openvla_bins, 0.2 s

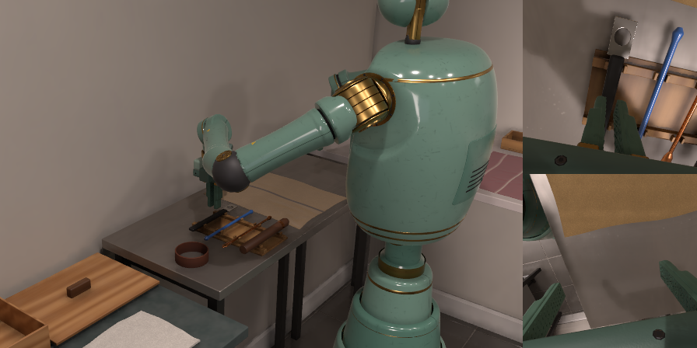R 232 -71 2068, -3 92 40, -80 -26 54, 110. L -128 79 1845, -3 92 39, 81 25 -53, 11. Base. Camera 1728, 3 -92 -40

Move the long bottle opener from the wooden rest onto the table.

128 128 128 128 128 128 255 128 128 128 128 128 128 31 128 128 128
